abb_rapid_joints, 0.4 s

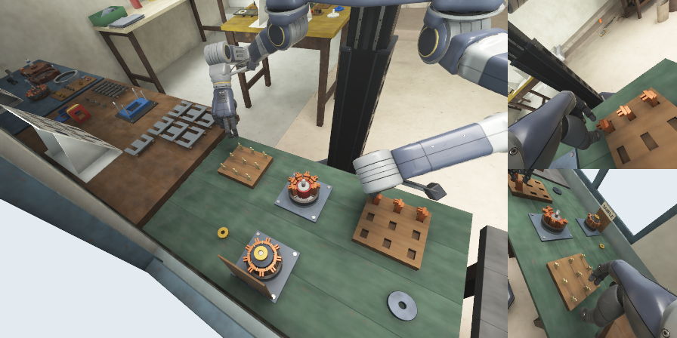R joints 103 58 -77 127 78 -82 -13, 345 -296 929, 0 0 -100, 87 50 0, 52, tips 15 14 124, 24 81 126, 6 81 125, -10 40 66, -21 39 59. L joints 38 89 -103 89 118 -100 -129, 359 182 872, 0 0 -100, 100 0 0, 8, tips 15 -30 125, 15 -63 126, 7 -43 74, -10 -40 66, -21 -39 59. Torso joints 531. Base. Camera 780 165 1441, -46 -45 -77, -53 83 -17
T_ROB_R: MoveAbsJ [102.8,58.1,-76.9,127.0,78.4,-82.1,-13.0], vmax, fine, tool0;
T_ROB_R: g_MoveTo 51.8;
T_ROB_R: Set_thumb [15.0,13.8,124.0];
T_ROB_R: Set_index [23.7,80.8,125.6];
T_ROB_R: Set_middle [6.4,80.5,125.3];
T_ROB_R: Set_ring [-9.6,39.9,65.9];
T_ROB_R: Set_little [-21.5,38.8,59.1];
T_ROB_L: MoveAbsJ [37.8,88.8,-103.4,89.1,117.7,-100.2,-129.4], vmax, fine, tool0;
T_ROB_L: g_MoveTo 8.2;
T_ROB_L: Set_thumb [15.0,-30.1,124.9];
T_ROB_L: Set_index [15.4,-63.0,125.8];
T_ROB_L: Set_middle [6.6,-43.5,74.0];
T_ROB_L: Set_ring [-10.2,-40.0,65.9];
T_ROB_L: Set_little [-21.1,-38.9,59.4];
Set_torso [530.7];
Set_base [0.0,0.0,0.0];

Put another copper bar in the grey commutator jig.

T_ROB_R: g_MoveTo 51.6;
T_ROB_R: Set_thumb [15.1,14.5,124.1];
T_ROB_R: Set_index [23.7,80.7,125.6];
T_ROB_R: Set_ring [-9.6,39.9,65.8];
T_ROB_R: Set_little [-21.0,38.9,58.5];
T_ROB_L: MoveAbsJ [37.4,87.1,-104.4,88.1,116.1,-99.3,-130.0], vmax, fine, tool0;
T_ROB_L: g_MoveTo 8.1;
T_ROB_L: Set_thumb [15.1,-30.0,124.9];
T_ROB_L: Set_index [15.3,-63.3,125.9];
T_ROB_L: Set_middle [6.6,-43.4,74.0];
T_ROB_L: Set_ring [-10.3,-40.1,66.0];
T_ROB_L: Set_little [-20.8,-38.9,59.3];
Set_base [-0.2,0.2,0.0];
